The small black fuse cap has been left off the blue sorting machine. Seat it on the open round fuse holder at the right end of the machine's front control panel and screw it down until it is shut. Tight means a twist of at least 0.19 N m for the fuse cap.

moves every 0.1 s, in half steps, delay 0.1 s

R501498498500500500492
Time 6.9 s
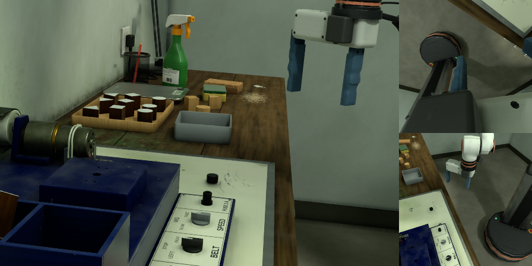C515 R559540458500600500439500579096e603446494

R497498500e509516505
R490498503499498502485e521540506
R481500505498498503500e525558504
R470500507498498503492e524562496
R460500509496496505500
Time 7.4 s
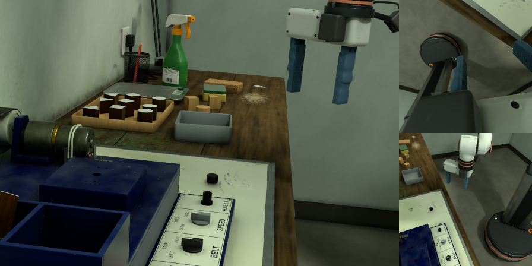C515 R555539459499600498438501578076e606453495

R451500511496494505493
R443500512498494506500
R439498511497494508493
R437498512495494509500
R437498517495494509492
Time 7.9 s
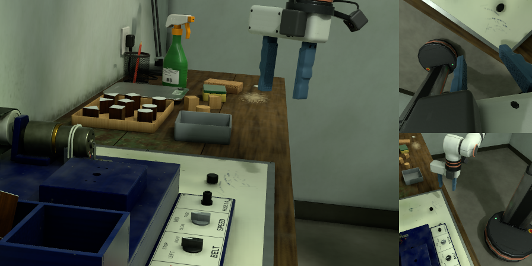C515 R540539463495600494433501574058e608469488

R438498518497496508500
R441498515497496508493
R449498511497496508500
R456498511497496508493
R465498509
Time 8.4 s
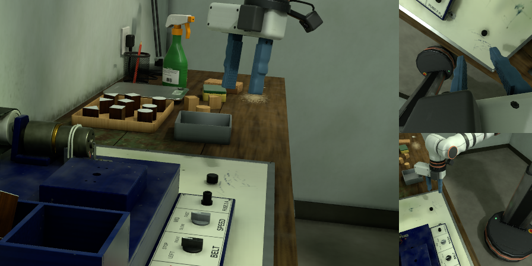C515 R524539466490599488429502571039e599475473

R478498506501498506500
R489498504
hold
hold
hold
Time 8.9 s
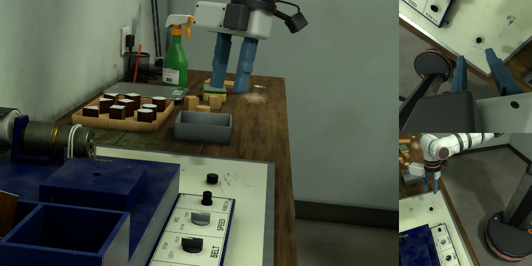C515 R520540468488599487428500569036e593473465

hold
hold
R507496498
hold
hold
hold
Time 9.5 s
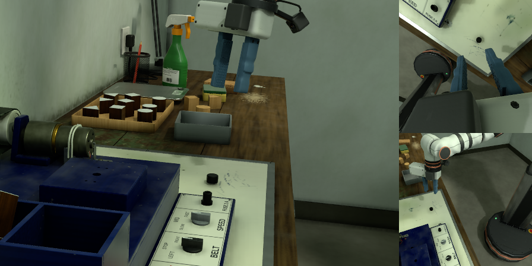C515 R520539467488599488428500570036e594474466

hold
R503496500
hold
Re499506504
Re501512508
Re501516511
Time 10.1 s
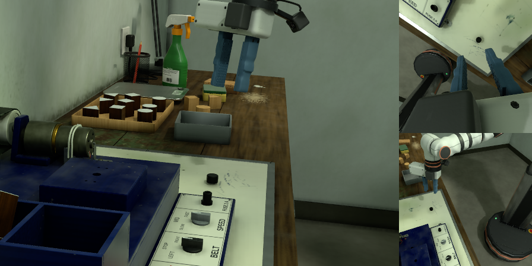C515 R520539468488598488428500570036e594474467

Re500516513
Re501518516
R503496500e501520516
Re499522517
Re499522517
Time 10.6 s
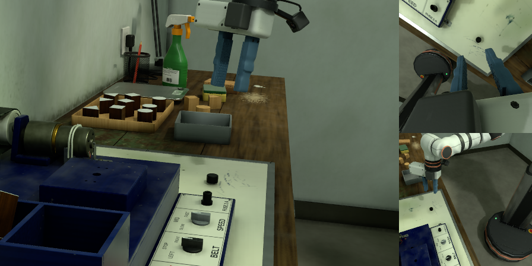C515 R520539468488598488428500570036e595479472

Re499522517
Re498522516
Re498522516
Re497522513
R504498498e496520512
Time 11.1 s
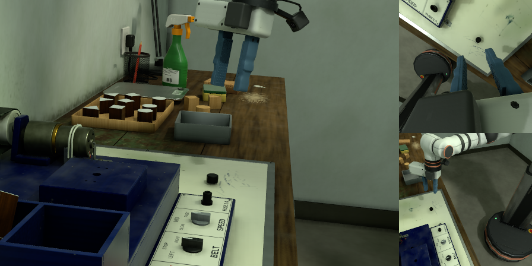C515 R520539468488598488428500570036e596486477

Re497520510
Re495520509
Re495520506
Re495520506
Re496522505
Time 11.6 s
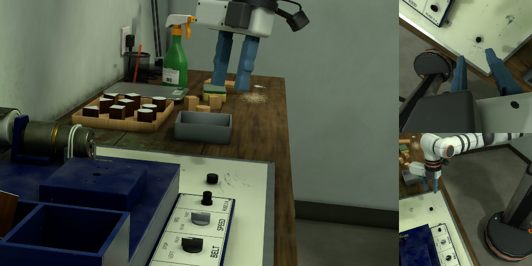C515 R520539468488598488428500570036e595491480

Re495524504
Re493526502
R503500500e494526501
Re496522499
Re497516498
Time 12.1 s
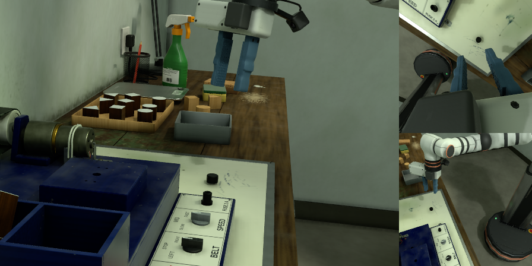C515 R520539468488598488428500570036e594498482

Re497512498
hold
Re497508498
hold
hold
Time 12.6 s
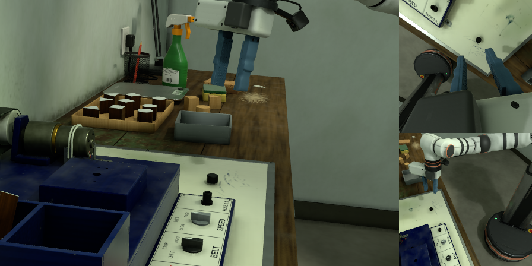C515 R520539468488598488428500570036e593500482

hold
R504502498
R504508498e498508499
R503520500e498522499
R503534500e498536499
R503546500e500544500
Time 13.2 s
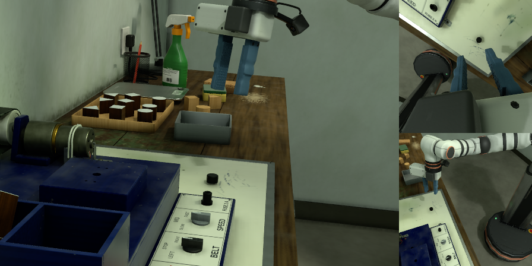C515 R520541468488598488428500570036e593503482

R503550500e501546498
R503546500e500544497
R504540498e500542497
R504540498e498542499
R503540500e500544497
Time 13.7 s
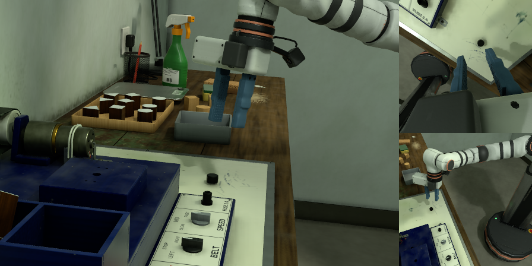C515 R520554468488599488428500570036e594515482

R503534500e497542498
R501520498e497530498
hold
hold
hold
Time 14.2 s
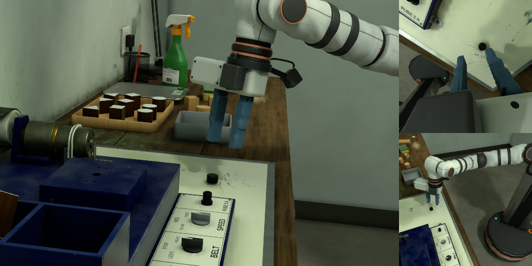C515 R520562468488598488428500570036e593523482

hold
R503500500
R502502501500500500494
R500504503
R495510506
R490518513
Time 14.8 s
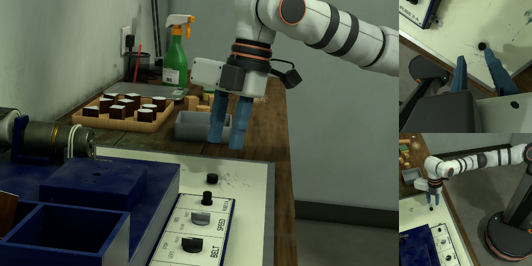C515 R520562468488598487428500570030e593524481

R489524514
R489526514
R491528511
R494528508
R495526506
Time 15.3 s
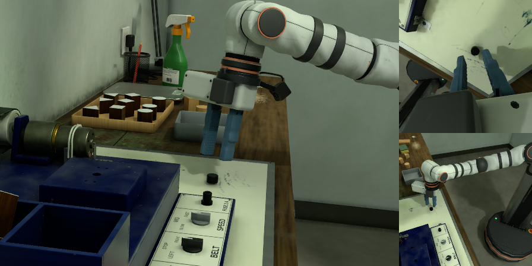C515 R516569472488598487428501570030e591527475

R496522505500500500500
R499516502
R502510501
R503506500
hold
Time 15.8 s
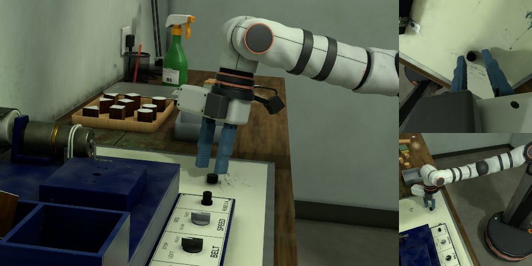C515 R515575473489598487428501569030e589529472

hold
hold
R503502500
R503506500
R504510498
R503512500
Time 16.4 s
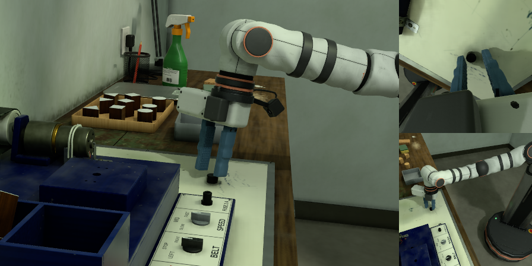C515 R515576473488598487428501569030e589529471

R502510501
R502508501502500501496
R503506500
hold
hold
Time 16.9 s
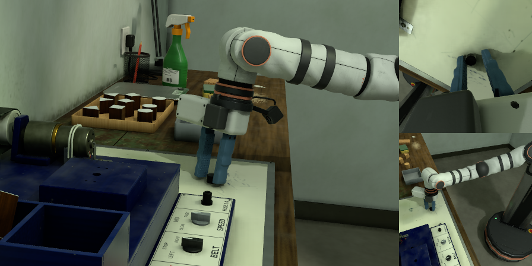C515 R515579473488599488428500569026e589530471

R501500498500500500496
hold
R504498498
hold
R504498501500500500496
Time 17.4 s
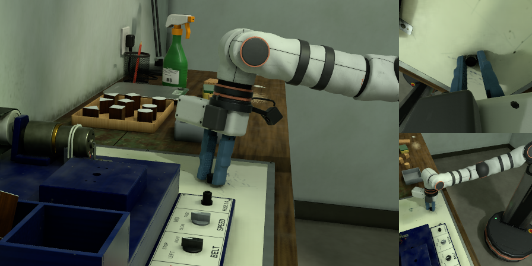C515 R515579473488599488428500569022e589530470

hold
R502498497500500500494
hold
hold
hold
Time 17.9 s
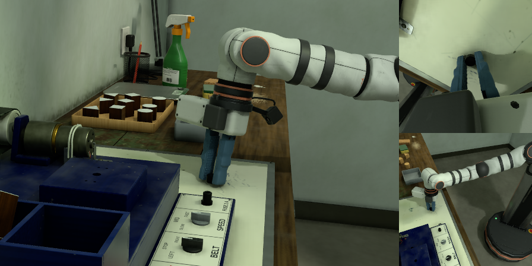C515 R515579473488599488428500569018e589530470

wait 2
R503494500
R503486500500498500500
R504476498500494500500
R505470494500492503500
R504464488499490502500
R503460482500486500500
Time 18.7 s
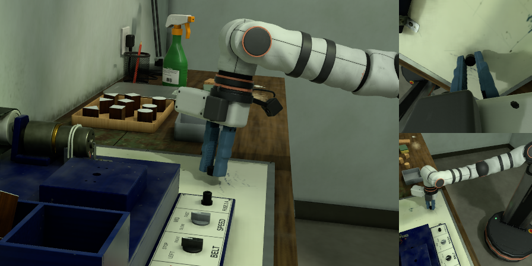C515 R515575473488598487425499567018e589529471

R501460473500484500500
R501460466500484500500
R502464458500482500500
R502472451498480499500
R499478446500480500500
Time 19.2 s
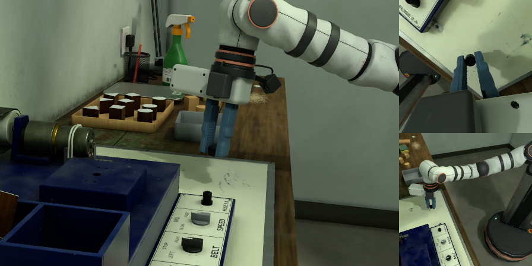C515 R514564465490598486416499555018e586527467

R498484440500480500500
R500490442500478500500
R501494443500478500500
R499498446500478500500
R499502452500480500500
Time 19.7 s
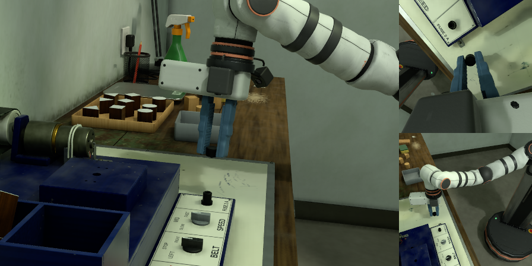C515 R513560449493598484407500536018e583527455

R500504457500480500500
R501506463500480500500
R500508470499482502500
R502508478500484503500
R503508487502486501500
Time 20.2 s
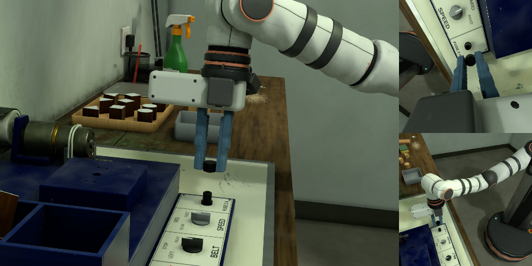C515 R513562438497598483402500517018e581524445

R502508491500488500500
R502506494500488500500
R502504497499490502500
R504502498499494502500
R503502500
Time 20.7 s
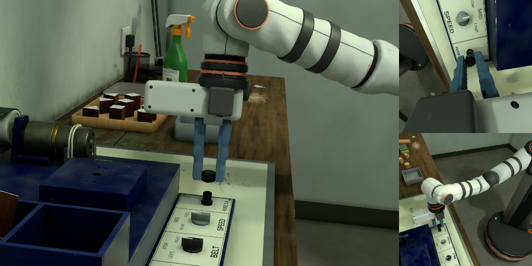C515 R513564436499598483400500505018e580523443

R503500500
hold
hold
R504498501500498500500
R504500501
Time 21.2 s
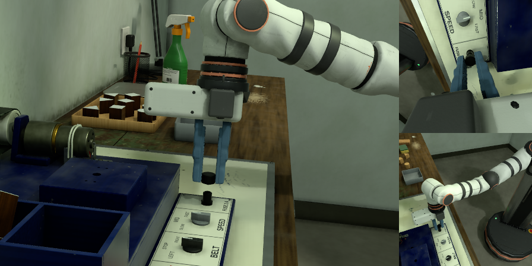C515 R513565435499598482400499504018e581523443

R503502500
R504504498
R504504498501500498500
R503506500
R503506500
